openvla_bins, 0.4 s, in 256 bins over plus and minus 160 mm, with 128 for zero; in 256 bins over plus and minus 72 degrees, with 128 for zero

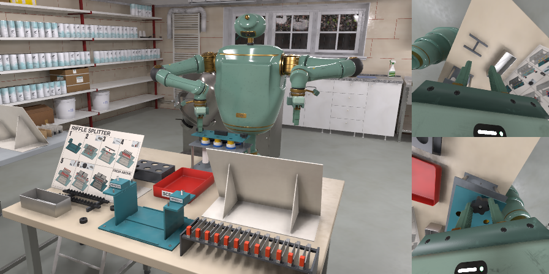R -32 -44 1828, -1 96 27, -14 -27 95, 36. L 411 -71 1602, -1 96 28, -11 27 -96, 40. Base. Camera 663, 1 -96 -27

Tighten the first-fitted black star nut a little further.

128 128 128 128 132 129 1 128 128 128 128 128 128 92 128 128 128
